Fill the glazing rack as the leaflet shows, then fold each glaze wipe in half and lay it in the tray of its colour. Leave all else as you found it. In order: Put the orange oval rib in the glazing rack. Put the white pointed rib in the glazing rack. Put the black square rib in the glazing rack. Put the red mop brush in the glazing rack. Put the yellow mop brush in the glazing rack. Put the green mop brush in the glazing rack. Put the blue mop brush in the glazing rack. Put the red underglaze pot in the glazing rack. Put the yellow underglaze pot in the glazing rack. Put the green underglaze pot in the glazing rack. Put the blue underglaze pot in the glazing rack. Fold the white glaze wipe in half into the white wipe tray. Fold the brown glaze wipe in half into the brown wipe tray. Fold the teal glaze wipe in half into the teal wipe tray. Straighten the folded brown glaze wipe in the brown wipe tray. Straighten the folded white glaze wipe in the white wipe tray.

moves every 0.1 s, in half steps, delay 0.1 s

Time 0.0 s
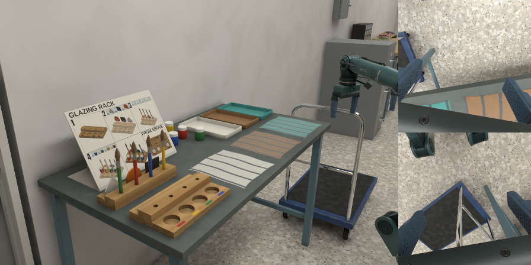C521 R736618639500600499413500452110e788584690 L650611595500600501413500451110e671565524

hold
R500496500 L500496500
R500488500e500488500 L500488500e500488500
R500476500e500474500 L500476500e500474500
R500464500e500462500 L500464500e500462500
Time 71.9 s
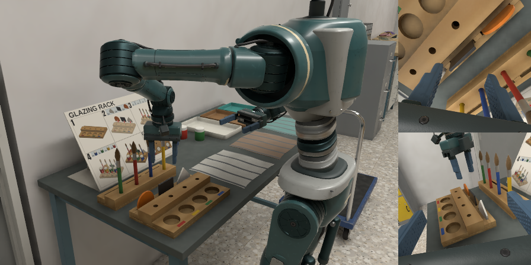C521 R529606547422508438438500579110e641574586 L470619500498600503401498515058e458530433

L493494497494538503500
L493494497494538503495e501488508
L493496497494538503500e502486510
L494496499494538503500
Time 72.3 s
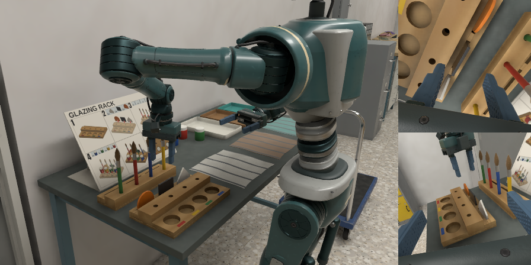C521 R529606547422508438438500579110e641574586 L469618500497600500408497539053e458529434

L492494499495538505500
L491498497495538505496
L491498497495538505500
L491498497495538505500
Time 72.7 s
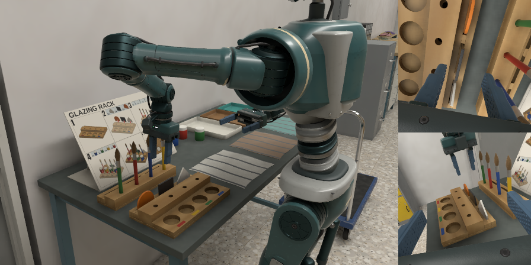C521 R529606547422508438438500579110e641574587 L468617500493600498423496563049e458527436

L491498497495538505500
L490500500495538505496
L488500502495538507500e500488510
L488500502495538507500e499492508
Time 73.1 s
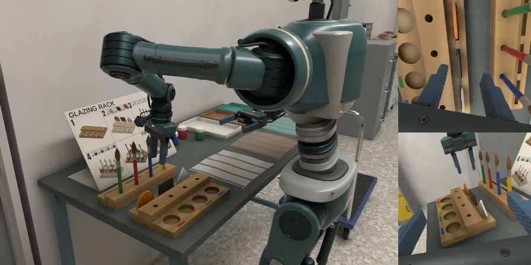C521 R529606547422508438438500579110e641574587 L466617499489599497443496582045e458527436

L488500502497536509500e499510496
L488502502497536509496e499518492
L486502502497538509500
L487504504498538511500
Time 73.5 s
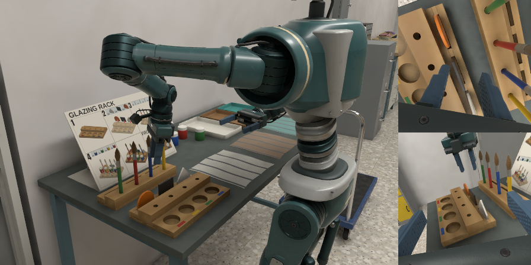C521 R529606547422508438438500579110e641574586 L463617500482598498468496595041e458528436

L487508506498536511500
L487506508498536511500
L485506509498538513500e499514492
L483508509500538514497e500522486
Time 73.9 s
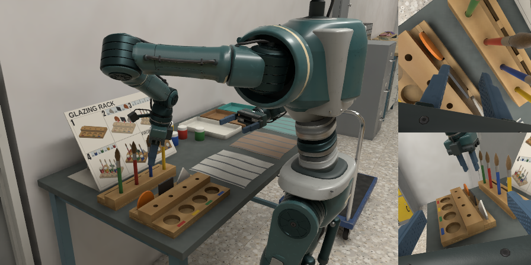C521 R529606547422508438438500579110e641574586 L460618502474596503498496600041e458529436

L481510509502536514507e500514490
L481512509502536514500e500512490
L480510512502536514500e499520484
L481514509502536514500e501526482
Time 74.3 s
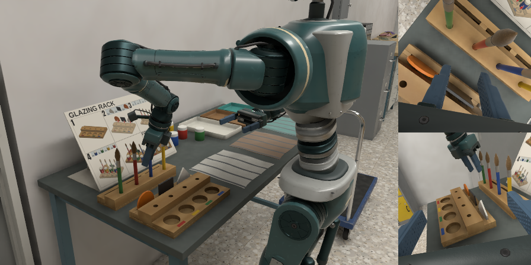C521 R529606547422508438438500579110e641574587 L457620503467594511522496598038e458531435

L478512512505534515500e500510488
L482512513505534515503e500510490
L482508515503534516500e502516487
Re502506502 L486512511502530512495e503526481
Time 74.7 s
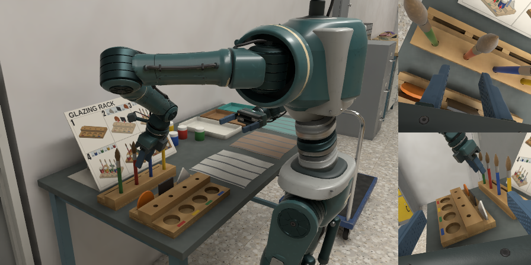C521 R529606547422508438438500579110e641574586 L452623506461589524549498587041e458535431

L488506510502524510500
L493502505501516506500
L498502502501508504500
hold
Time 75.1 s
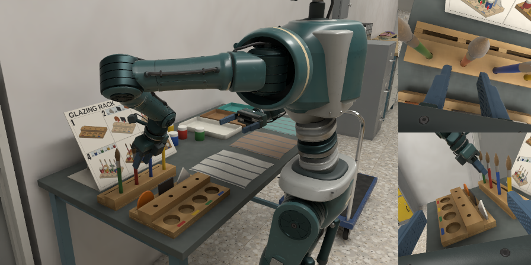C521 R529606547422508438438500579110e641574587 L451624507460587529559501580036e458537429

hold
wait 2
L496504503
L493508505500500498497
L488512510500500498507
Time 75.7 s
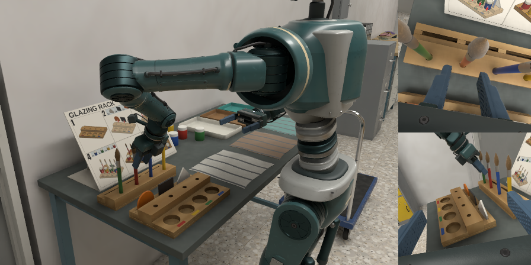C521 R529606547422508438438500579110e641574587 L450625508459587530559500580036e458538430

L484516513
L482518515
L482516513500498500497
L484510511
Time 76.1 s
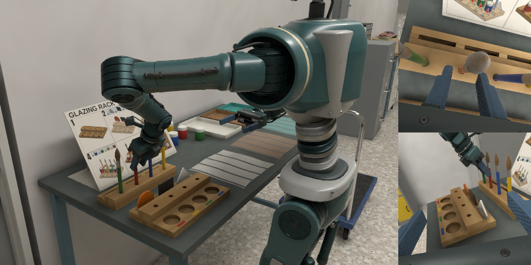C521 R529606547422508438438500579110e641574587 L447627510460587529559500580033e458539432

L487506508
hold
hold
L500500500
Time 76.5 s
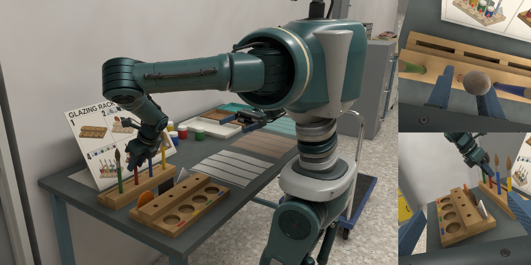C521 R529606547422508438438500579110e641574587 L445629512460587529559500581030e458540434

hold
L500500500500500498470
hold
hold
hold
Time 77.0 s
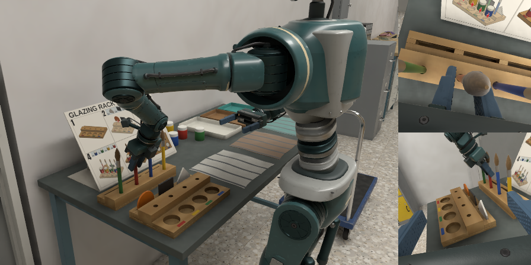C521 R529606547422508438438500579110e641574587 L445629512461587529559500581019e458540434

hold
hold
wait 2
L500490500
L500476500
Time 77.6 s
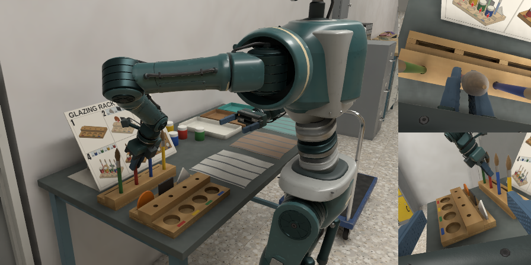C521 R529606547422508438438500579110e641574587 L445628512461587529559500581012e458539434

L500456500
L500442500
L501434496
L507434491
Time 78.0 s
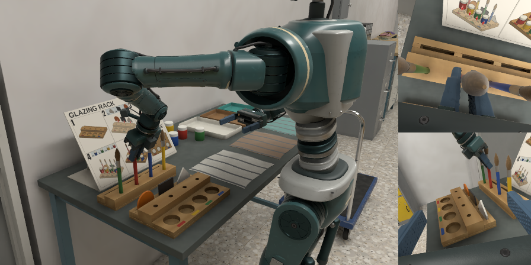C521 R529606547422508438438500579110e641574587 L445619512460587529559500581012e458535432

L516436485
L525444478
L532462462
L536482449500500500500
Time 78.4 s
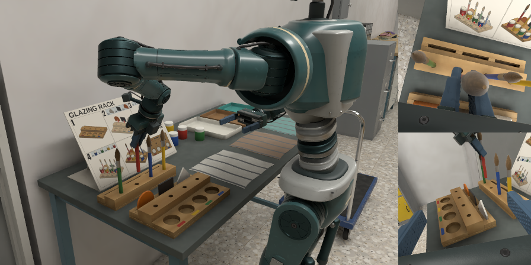C521 R529606547422508438438500579110e641574586 L450606507460587529559500581012e460528423

L530494438e516498438
L519496434e522508427
L511498431e530522416
L508504430e534524417
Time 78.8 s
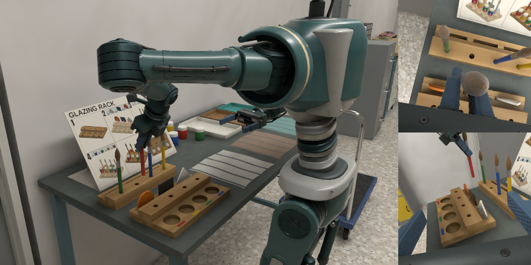C521 R529606547422508438438500579110e641574586 L454605495460587529559499581012e463529412

L513504435
L526510439
L542518446e535528443
L547522455
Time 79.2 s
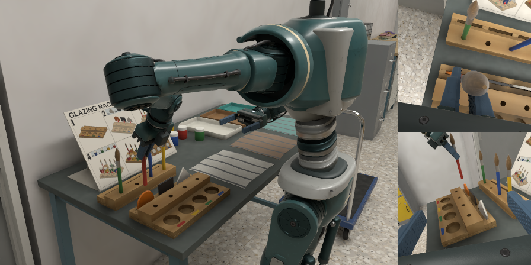C521 R529606547422508438438500578110e641574586 L458606482460587529559500581012e470533397

L537536469
L523548482
L512548490
L507534495
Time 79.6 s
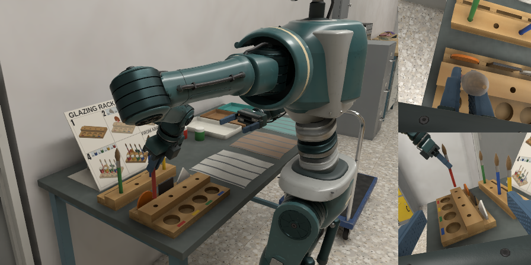C521 R529606547422508438438500579110e641574587 L465614476460587529559500581012e474537391

L504516497e502512500
L502506500e502508498
hold
hold
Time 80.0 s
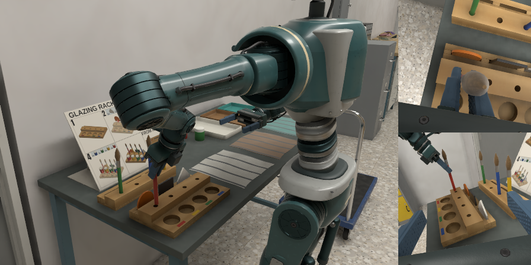C521 R529606547422508438438500579110e641574586 L466617475460587529559500581012e474540392

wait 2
L498500500
L494502499
L494506499
L496510499
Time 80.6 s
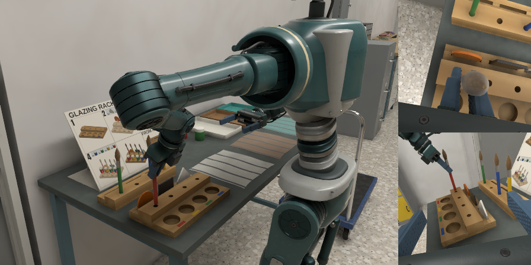C521 R529606547422508438438500579110e641574586 L465618475460587529559500581012e474540392

L500512500
L500512500
L500512500
L500514498
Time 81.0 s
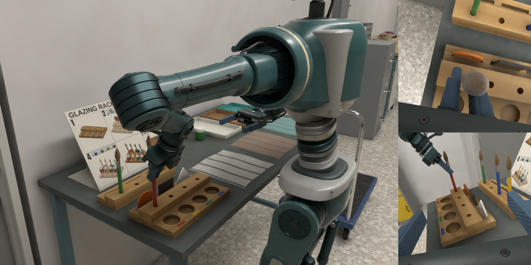C521 R529606547422508438438500579110e641574586 L465620475460587529559500581012e473540392

L500512498
L500512500
L498512500
L498514500
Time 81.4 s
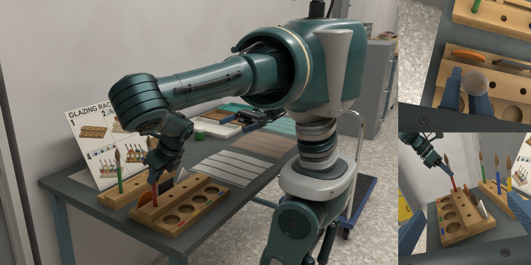C521 R529606547422508438438500579110e641574586 L465622475461587529559499581012e473541393

L500512500
L500512500
L500512500
L500512500
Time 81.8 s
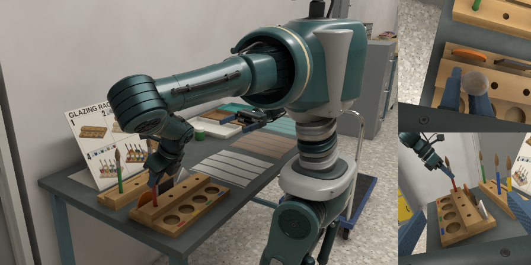C521 R529606547422508438438500579110e641574586 L465625475461587529559500581012e472542394

L500512500
L500512500
L498512500
L498512500
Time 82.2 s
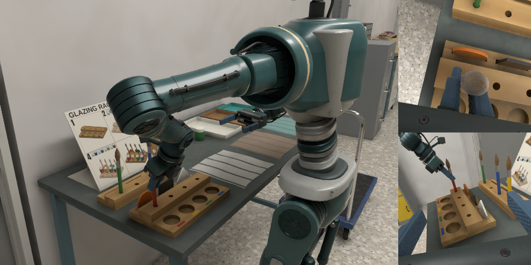C521 R529606547422508438438500579110e641574586 L465628475460587529559500581012e471543396

L500510500
L500506500
L500500500
hold
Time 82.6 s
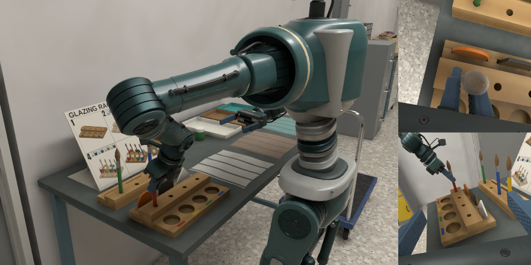C521 R529606547422508438438500579110e641574586 L465629475460587529559500581012e471543396

hold
hold
hold
hold
L500500498500500500532
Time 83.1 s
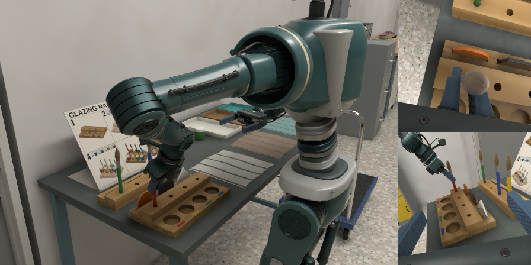C521 R529606547422508438438500579110e641574586 L465629475460587529559500581012e471543396

hold
hold
hold
hold
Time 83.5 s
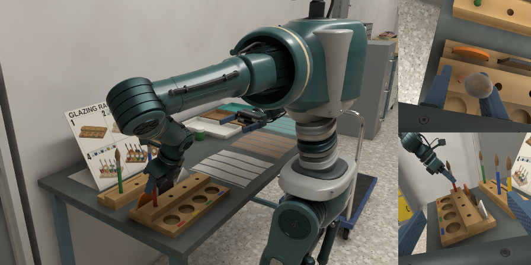C521 R529606547422508438438500579110e641574586 L465629475460587529559500581040e471543396

hold
hold
hold
hold
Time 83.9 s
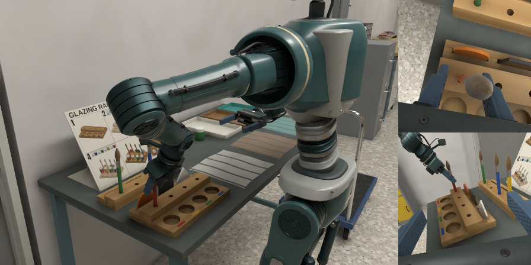C521 R529606547422508438438500579110e641574586 L465629475460587529559500581044e471543396

hold
hold
hold
hold
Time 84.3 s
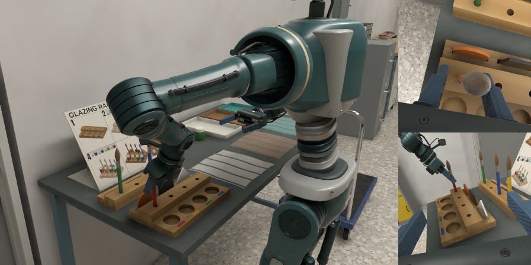C521 R529606547422508438438500579110e641574586 L465629475460587529559500581044e471543396

hold
L509492494497500496500
L520480488494500491500
L533464480489500486500
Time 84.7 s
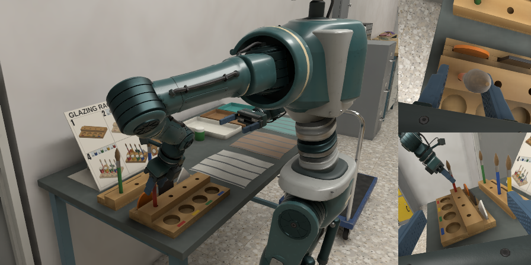C521 R529606547422508438438500579110e641574586 L466628474462588528559500581044e471543395

L543456478487500482500
L553458499487500482500
L557466525489502486500
L557474549490502490500
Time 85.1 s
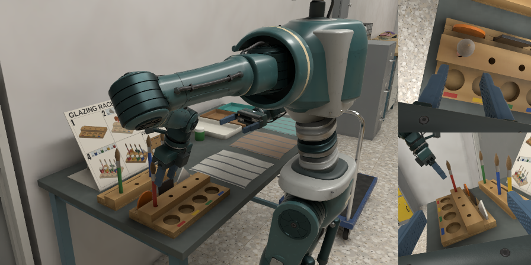C521 R529606547422508438438500579110e641574586 L475619473473594521559499581044e473540393

L551482560492500491500
L540488570497500496500e451502606
L529492576502500502500e461506606
L522494579505500505500e472508606
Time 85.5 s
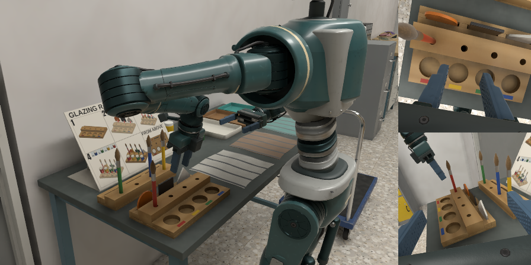C521 R529606547422508438438500579110e641574586 L485616486477596517559500580044e463540411

L520498580505500507500
L516500580508500509500
L514502581508500509500
L508502580507500507500
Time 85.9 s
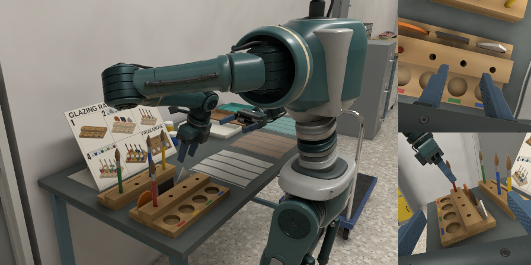C521 R529606547422508438438500579110e641574586 L489615502472594521559500581044e458543433

L498504582505500507503
L479514577505500507500
L461520568507500507494
L449524559507500507500
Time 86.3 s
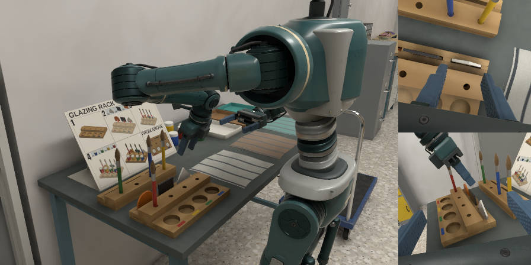C521 R529606547422508438438500579110e641574586 L487617519467591524559500581047e459546449

L447526558505500507493
L449526557505500507500
L455522554505500507500
L464516541
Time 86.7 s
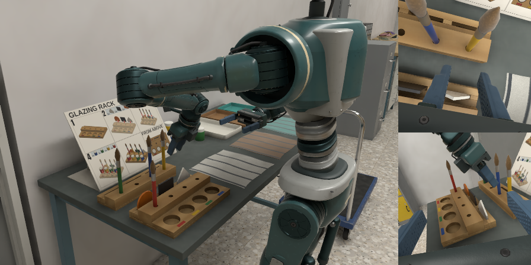C521 R529606547422508438438500579110e641574586 L476623531462588528559500581037e461548454

L474510527503502504500
L486506513
L494502503502500502503
hold
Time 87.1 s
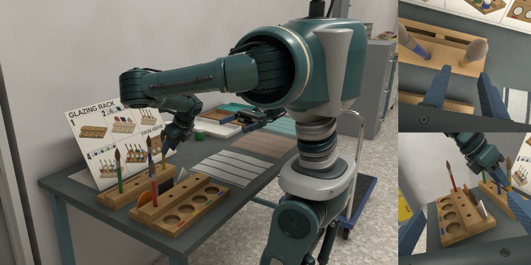C521 R529606547422508438438500579110e641574586 L471625536461587529559500581037e462550457

L500500500500500500496
L500500500
hold
hold
L496502501
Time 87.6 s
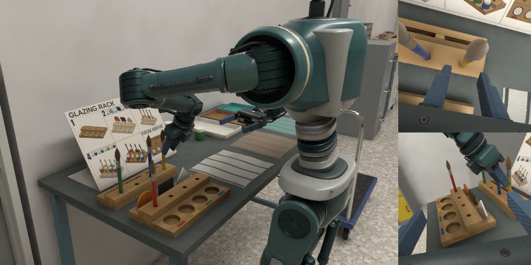C521 R529606547422508438438500579110e641574586 L471625536460587530559500581036e462550457

L492504503500500500497
L489508508500500500507
L486512513
L482514515
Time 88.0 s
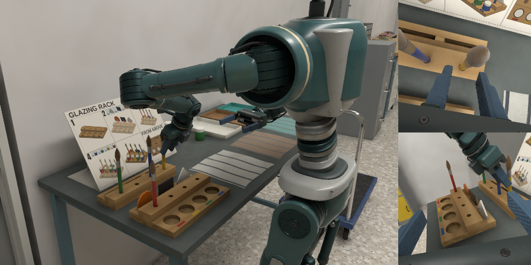C521 R529606547422508438438500579110e641574586 L469626538460587530559500581033e462551458

L480514514500500500497
L484510511500500500507
L489508508e502496510
hold
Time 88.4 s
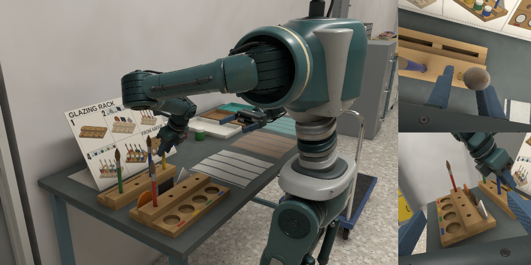C521 R529606547422508438438500579110e641574586 L466628540460587529559500581030e462551459

hold
hold
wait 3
L500500500500500502470
hold
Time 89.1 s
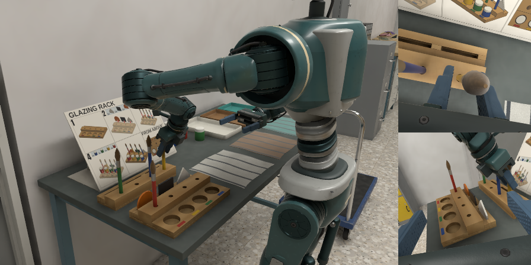C521 R529606547422508438438500579110e641574586 L466629540460587529559500581030e462551460

hold
hold
hold
hold
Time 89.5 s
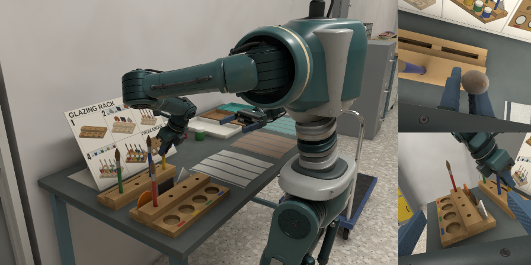C521 R529606547422508438438500579110e641574586 L466629540460587530559500581012e462551460

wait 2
L500488500
L500472498
L500452498
L500442498
L503432495
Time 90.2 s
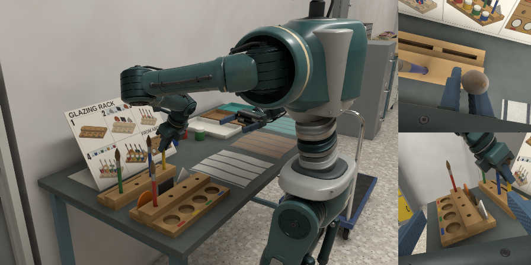C521 R529606547422508438438500579110e641574586 L466622540460586530559500581012e461546458

L509428490
L519434479
L525446465
L526464449
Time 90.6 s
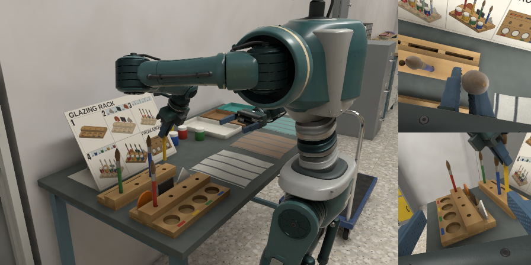C521 R529606547422508438438500579110e641574586 L469608537460587530559500581012e459539454

L521482435
L510494427498500498500
L496498428
L484500428
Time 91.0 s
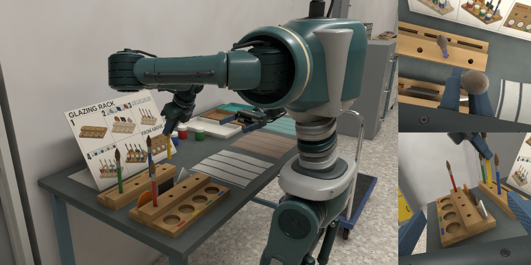C521 R529606547422508438438500579110e641574586 L472604525460587529559500581012e458537445

L478502429
L476502429
L478502429
L492504430
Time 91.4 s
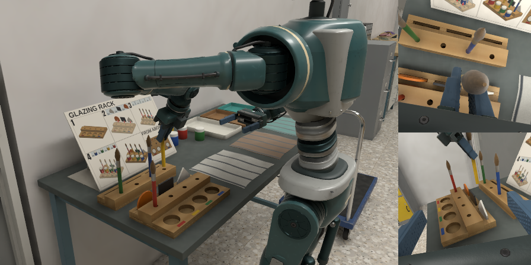C521 R529606547422508438438500579110e641574586 L468604510460587529559500581012e459537428

L509510432e517498432
L530516436
L541520444
L538538459
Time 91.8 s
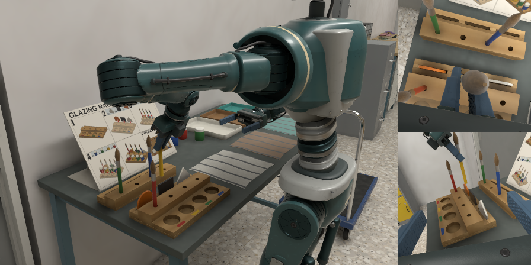C521 R529606547422508438438500579110e641574586 L469606496460587529559500580012e462537414

L526552473
L516550487
L507536495
L504520497
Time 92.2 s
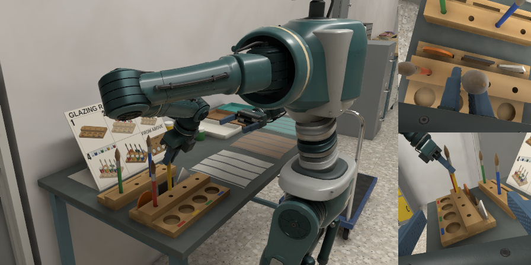C521 R529606547422508438438500579110e641574586 L475615489460587529559500581012e463542411

hold
L500500500
hold
hold
L498502502
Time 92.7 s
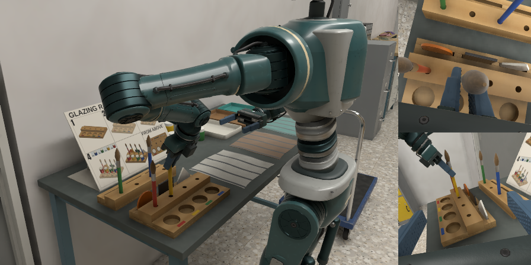C521 R529606547422508438438500579110e641574586 L476617489460587529559500581012e463543411

L497506505
L498510502
L500512500
L502512500
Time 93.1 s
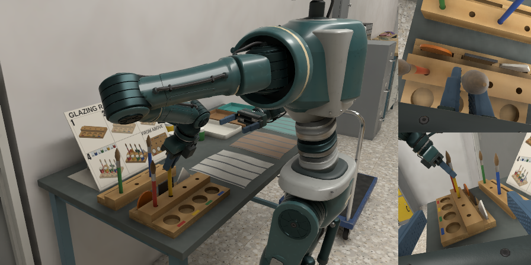C521 R529606547422508438438500579110e641574586 L475619490460587529559500581012e463544412

L500512500
L500512500
L500512500
L502512500
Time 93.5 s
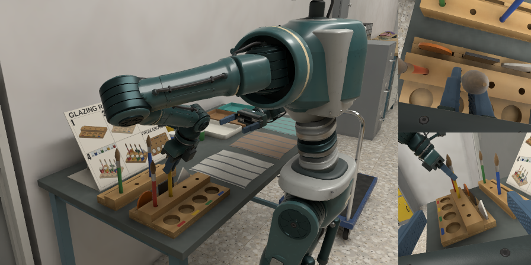C521 R529606547422508438438500579110e641574586 L475621490460587529559500581012e463545413

L500512500
L500512500
L500512500
L500512500
